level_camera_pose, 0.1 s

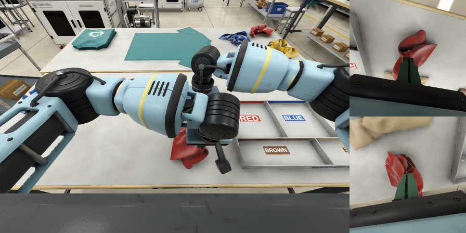R 86 411 321, -1 98 -17, 100 1 0, 3. L 87 411 205, 0 98 21, -100 0 1, 2. Base. Head 0 52. Camera 1358, 0 79 62, 100 0 0
R522603330499598483600501500003 L522603301500598521400500501002 B500500500 E500500

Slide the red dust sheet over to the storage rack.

R527606330500598482600500500000 L527606301500598521400500501000
